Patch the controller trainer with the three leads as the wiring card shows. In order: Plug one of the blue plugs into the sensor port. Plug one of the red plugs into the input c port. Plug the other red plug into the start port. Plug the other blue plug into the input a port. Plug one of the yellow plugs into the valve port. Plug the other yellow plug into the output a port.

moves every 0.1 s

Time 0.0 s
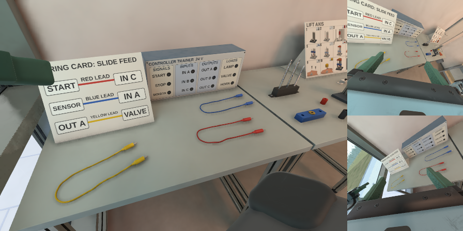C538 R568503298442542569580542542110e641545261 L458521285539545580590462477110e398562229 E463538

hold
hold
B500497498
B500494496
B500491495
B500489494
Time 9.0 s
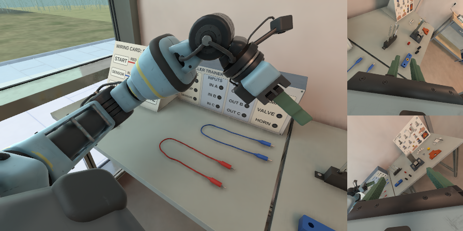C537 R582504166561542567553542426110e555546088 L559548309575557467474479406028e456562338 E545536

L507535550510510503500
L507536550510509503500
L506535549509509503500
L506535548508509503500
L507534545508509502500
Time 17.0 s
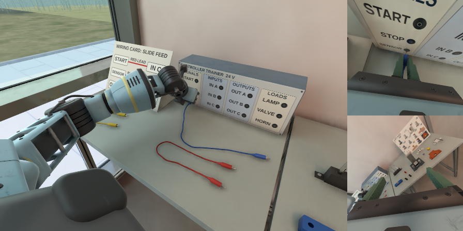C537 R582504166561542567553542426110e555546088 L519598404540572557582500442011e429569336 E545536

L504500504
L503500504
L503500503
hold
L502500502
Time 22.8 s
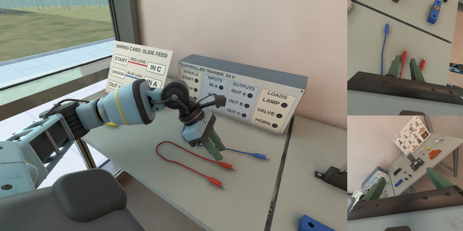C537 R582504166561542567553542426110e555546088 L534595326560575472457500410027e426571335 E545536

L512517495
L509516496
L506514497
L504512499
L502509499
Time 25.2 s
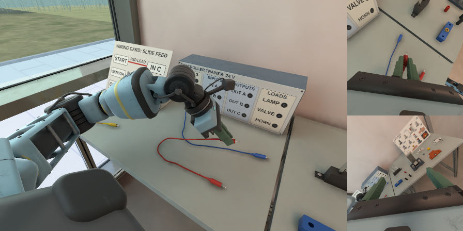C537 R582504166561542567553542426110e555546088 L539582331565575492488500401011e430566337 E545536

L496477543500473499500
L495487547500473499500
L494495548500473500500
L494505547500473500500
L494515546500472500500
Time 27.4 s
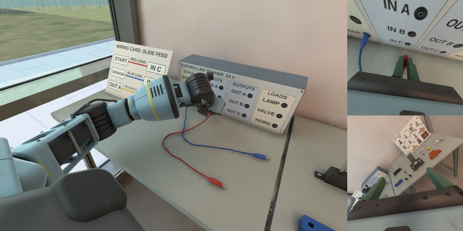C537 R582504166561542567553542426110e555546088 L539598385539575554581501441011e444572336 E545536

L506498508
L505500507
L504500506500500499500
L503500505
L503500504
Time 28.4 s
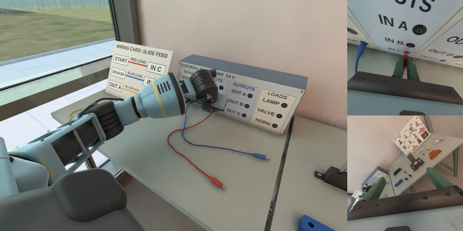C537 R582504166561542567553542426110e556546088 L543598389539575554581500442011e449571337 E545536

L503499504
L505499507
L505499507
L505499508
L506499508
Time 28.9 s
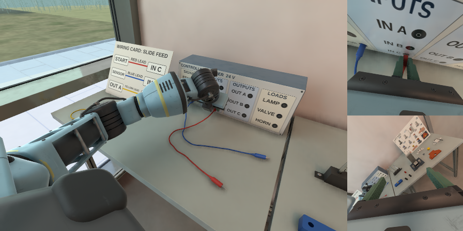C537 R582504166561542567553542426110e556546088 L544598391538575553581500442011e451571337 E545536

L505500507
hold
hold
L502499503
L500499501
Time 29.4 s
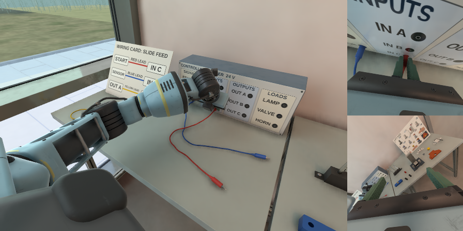C537 R582504166561542567553542426110e556546088 L544598391538575554581500442011e452571337 E545536

L500499499
L499499498
hold
L499499498
hold
hold
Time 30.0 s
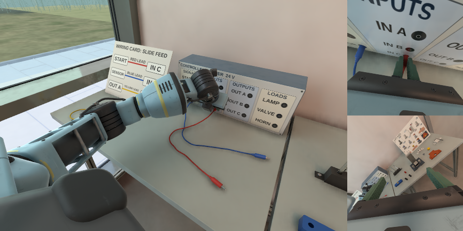C537 R582504166561542567553542426110e555546088 L544598391539574554581500442011e450571336 E545536

L499499498500500500517
hold
hold
hold
hold
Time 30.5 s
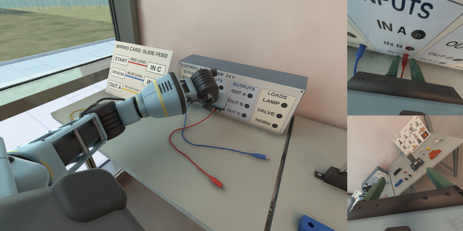C537 R582504166561542567553542426110e555546088 L544597391539574554581500442028e450571336 E545536

hold
hold
L495493494
L491484487500501501500
L487476481500505500500e481489504
L485472475500510500500
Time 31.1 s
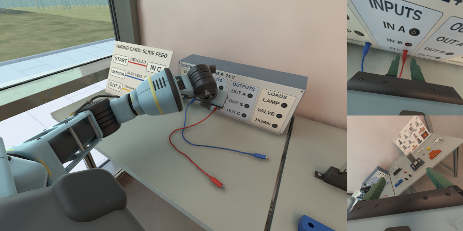C537 R582504166561542567553542426110e555546088 L540591386541574553579500439028e445569337 E545536

L484474471500518501500
L486479468499525501500
L488486466499527500500
L490491464499527500500
L491495465500527501500
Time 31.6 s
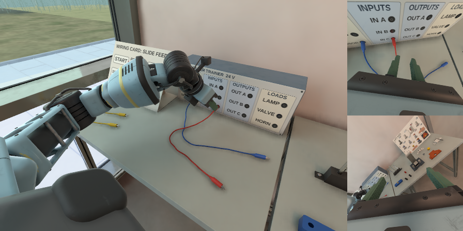C537 R582504166561542567553542426110e555546088 L533582370557575534552500414028e429564337 E545536

L492497465500528501500
L492498466499528500500
L492499467499527500500
L492500466500527500500
L492501466500528500500
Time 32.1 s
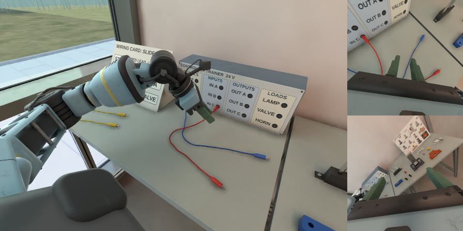C537 R582504166561542567553542426110e555546088 L528580349565576499498501400028e420563335 E545536

L491501466499528500500
L490502466499527501500
L491503466500526501500e502500501
L492504466500525500500
L492506468500522500500
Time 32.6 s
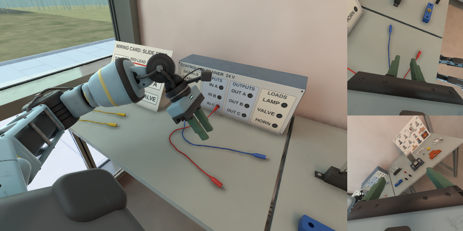C537 R582504166561542567553542426110e555546088 L523581330556576467450500414028e420563335 E545536

L493509471500520501500
L496512475500517501500
L500515480500514500500
L502515486500509500500
L503513492500505500500
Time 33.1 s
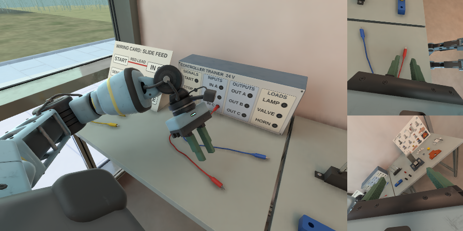C537 R582504166561542567553542426110e555546088 L522588318544576453427500432028e423568335 E545536

L502509496
L502505499
L501502500
hold
hold
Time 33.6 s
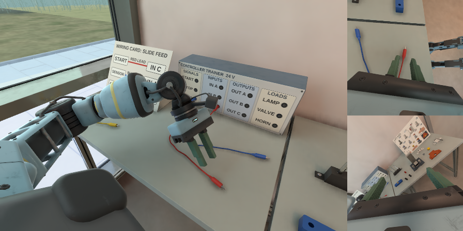C537 R582504166561542567553542426110e555546088 L522590317543576452426501433028e424569335 E545536

L504506496
L508512492
L511517489
L512518489
L510518491
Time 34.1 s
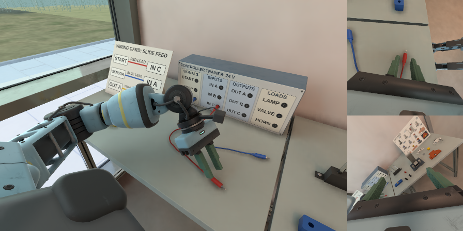C537 R582504166561542567553542426110e555546088 L527598312543576452425501433028e428573334 E545536

L507517493
L505515495
L503512497
L502509499
L501506499
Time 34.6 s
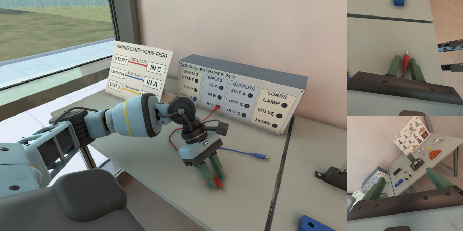C537 R582504166561542567553542426110e556546088 L529604310544576452426501433029e429576334 E545536

hold
L500505500500500501500
hold
hold
L500505499500500500471
hold
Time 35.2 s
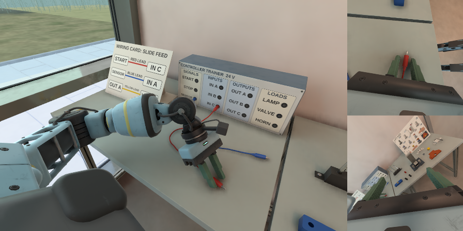C537 R582504166561542567553542426110e556546088 L529604310543576452426500433022e429576334 E545536

hold
hold
hold
hold
L501494500500499501500
L501482501500496501500
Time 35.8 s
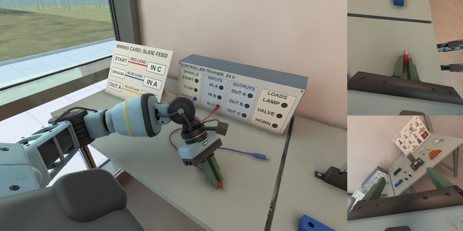C537 R582504166561542567553542426110e555546088 L529604310543576452426500433011e429576334 E545536

L501466504501491500500
L500458508501485500500
L498455516500479500500
L496457525499476500500e485475504
L494468536500474500500
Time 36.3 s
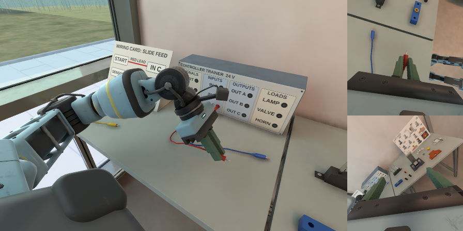C537 R582504166561542567553542426110e555546088 L529582317556577468451500413011e425566336 E545536

L492478544500473500500
L490487547500473499500
L490493548500473499500
L490496547500473500500
L489498547500473500500
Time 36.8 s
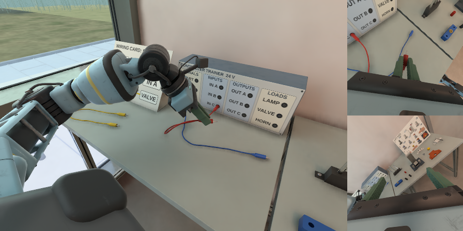C537 R582503166561542567553542426110e555546088 L524575340565576497495499400011e416559335 E545536

L489499547501472500500
L488500548501472500500
L487500549500473500500
L486500550500473500500
L488500550500474501500
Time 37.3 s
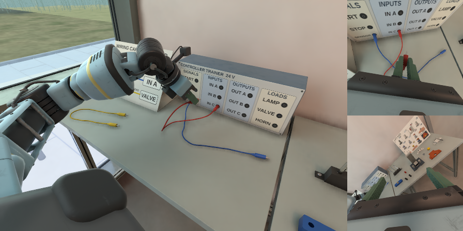C537 R582503166561542567553542426110e555546088 L516574370556576532551499414011e414558334 E545536

L490501549500476500500
L493502544500480500500
L497501539501483501500e517500505
L502501532501487501500
L506501526500491500500
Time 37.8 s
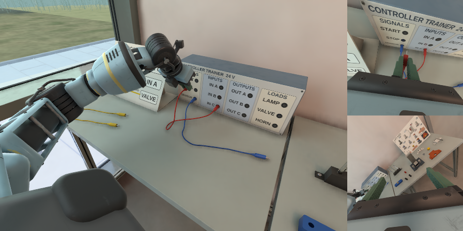C537 R582504166561542567553542426110e555546088 L513575393540576550578500438011e424559337 E545536

L508502518500495500500
L508501512
L506501508
L503500504
L501500501
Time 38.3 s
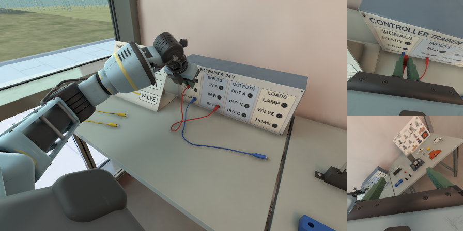C537 R582504166561542567553542426110e555546088 L516575400538576552581500441011e430559338 E545536

hold
hold
L503500504
L506500508
L506500509500499500500
L505500507
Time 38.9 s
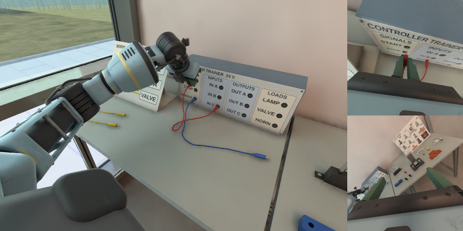C537 R582504166561542567553542426110e555546088 L518575403538576552581500442011e433559339 E545536

L504499506
L503499505
L503500504
L503500504
L503500503
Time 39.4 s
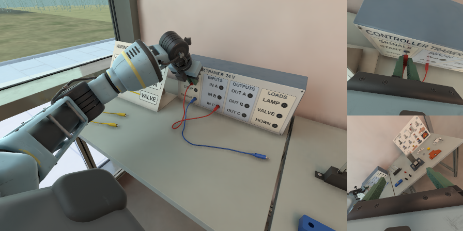C537 R582504166561542567553542426110e556546088 L520575405537577552581500442011e437559339 E545536

hold
L502500502
hold
hold
hold
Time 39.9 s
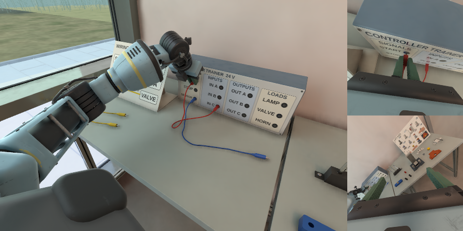C537 R582504166561542567553542426110e555546088 L520575406537577553581500442011e437559339 E545536

L503500503
L505500505
L506500507
L506500508
L506500508
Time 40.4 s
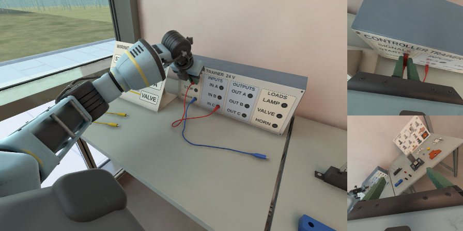C537 R582504166561542567553542426110e556546088 L522575407537577552581500442011e440559340 E545536

L506500507
L505500506
L504500505502500498500
L503500504
L502500501
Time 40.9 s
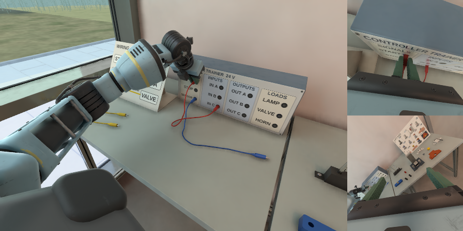C537 R582504166561542567553542426110e556546088 L522575407537577552581500442011e440559340 E545536

L501500500
L500500499
hold
hold
L500499499500501500516
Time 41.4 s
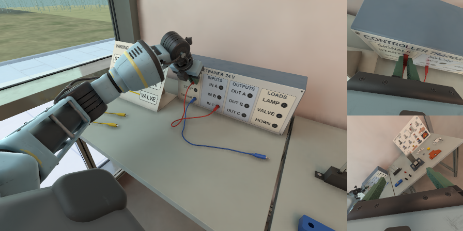C537 R582504166561542567553542426110e555546088 L521575407538576553582500442011e438559339 E545536

hold
hold
hold
L500501500
hold
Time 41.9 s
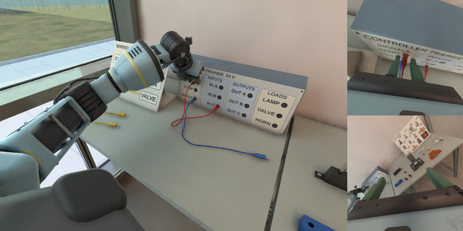C537 R582504166561542567553542426110e555546088 L521575407538576553581500441027e438559339 E545536

hold
hold
L495492493
L490484485
L484479475500504500500
L483479465500509500500
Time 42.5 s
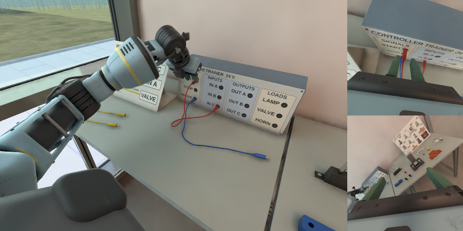C537 R582504166561542567553542426110e555546088 L517569400539576552580500440027e432558339 E545536

L498485455500515500500
L517493448500521500500
L531499447500525500500
L536502450500527499500
L537503453500528499500e514504502
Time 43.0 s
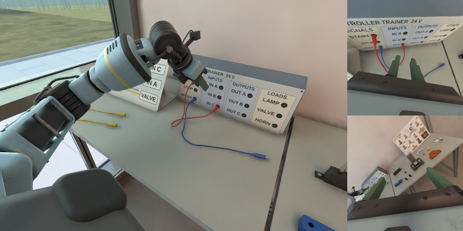C537 R582504166561542567553542426110e555546088 L526566374557575533550500414027e428558338 E545536

L536503456500527499500e517504502
L537505457500527499500e522506502
L536509457500527499500
L534513458500526499500
L530519462500524499500
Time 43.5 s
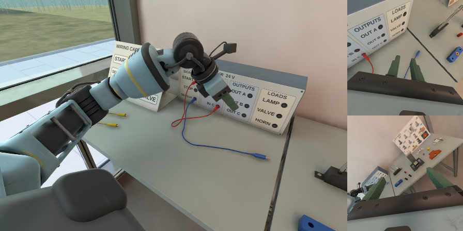C537 R582504166561542567553542426110e555546088 L544569352567574504506500400027e440562339 E545536

L525526469500521499500
L520531477500518499500
L516531484499515499500
L513527489499511499500
L510522493500507499500
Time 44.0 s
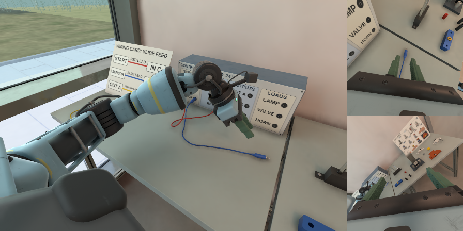C537 R582504166561542567553542426110e555546088 L557585337565573479469500405027e449571337 E545536

L507517496500504500500
L505510498
L503506499
L501503500
hold
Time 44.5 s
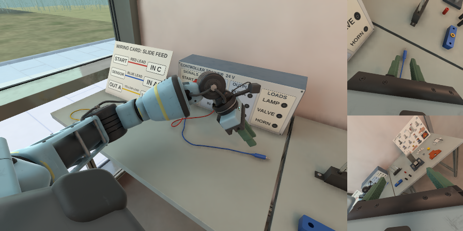C537 R582504166561542567553542426110e555546088 L559591336564573477466500406027e451573336 E545536

L500500500
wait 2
L505505498
L510511496
L513516495
L514517495
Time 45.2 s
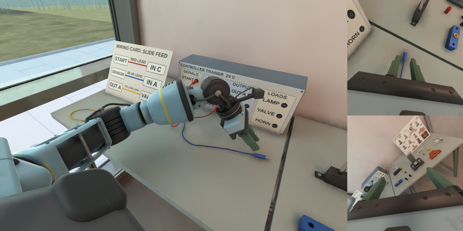C537 R582504166561542567553542426110e555546088 L563595334564573477466500406027e454575335 E545536

L512517495
L509516496
L506514498
L504511499
L502508500
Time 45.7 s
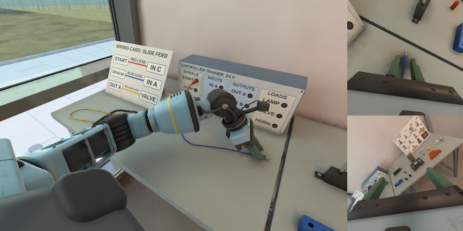C537 R582504166561542567553542426110e555546088 L568603333564573477466500406027e458579333 E545536

L501506500
hold
hold
hold
L500502500500500500472
hold
